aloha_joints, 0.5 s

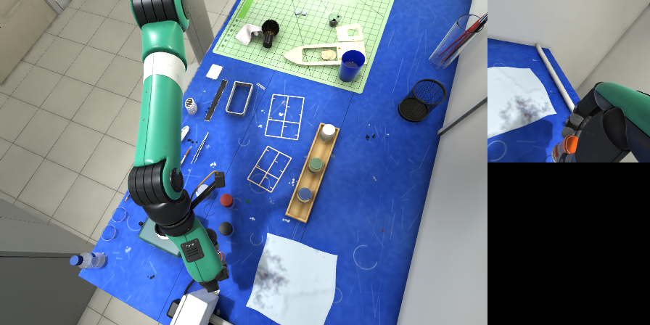R joints 18 42 50 10 -56 -16, 849 -196 870, 0 0 -100, 100 -8 0, 24, tips 22 34 153, 30 78 154, 6 81 155. Camera 903 -72 1513, -36 3 -93, 36 93 -11
[0.312, 0.727, 0.880, 0.168, -0.977, -0.277, 0.21, 0.022, 0.034, 0.153, 0.030, 0.078, 0.154, 0.006, 0.081, 0.155]

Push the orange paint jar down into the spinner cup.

[0.291, 0.656, 1.114, -0.040, -1.127, 0.063, 0.08, 0.024, 0.057, 0.146, 0.029, 0.064, 0.149, 0.006, 0.072, 0.152]
